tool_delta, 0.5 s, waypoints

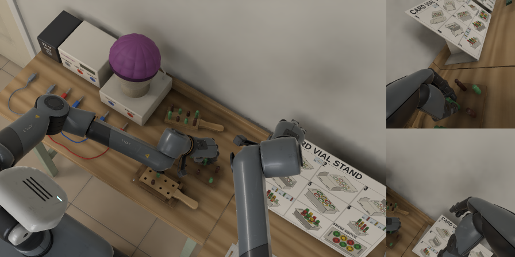R 284 972 396, 0 100 0, 53 0 85, 96, tips 17 -13 122, 29 106 123, 6 107 125, -18 107 121. L 171 1389 511, 7 100 0, -96 7 -28, 4, tips 17 -36 124, 24 -56 125, 6 -57 124, -13 -41 66. Camera 1439, 8 91 41, 100 -9 0

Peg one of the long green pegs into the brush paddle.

R500500500 L500499491500500500496t503475489i499513494m500512494r500500494
